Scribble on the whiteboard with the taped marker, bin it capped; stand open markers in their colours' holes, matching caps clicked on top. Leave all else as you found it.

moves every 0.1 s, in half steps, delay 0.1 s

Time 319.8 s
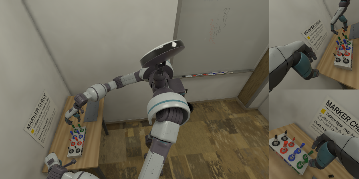C544 R355767436499600500404499472044t522526654i534591655m509590655e452739529 L358753342475595518572530438040t521472653i534412654m509412654e493732280

R475516606500504500500
R475520606500504500500
R476524604500504500500e529484551
R474526605500504500500e528482549
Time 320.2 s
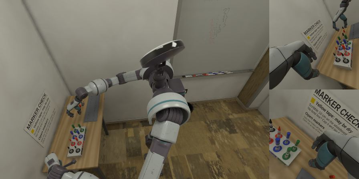C544 R350771459499600500403499474044t522526654i534591655m509590655e459737541 L358753342476595518572530438040t521472653i534412654m509412654e493732280

R476530604500504500500e528486543
R476530604500504500500e525488537
R476528604500504500500e524488534
R474526605500504500500e521486531
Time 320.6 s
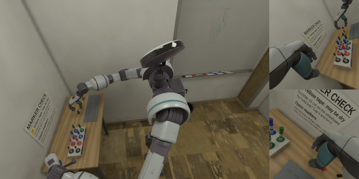C544 R344777481500600500403500477044t522526654i534591655m509590655e464734551 L358753342476595518572530438040t521472653i534412654m509412654e493732280

R476528604500504500500
R477532601500504500500
R477540599501504502500
R477546590501504502500
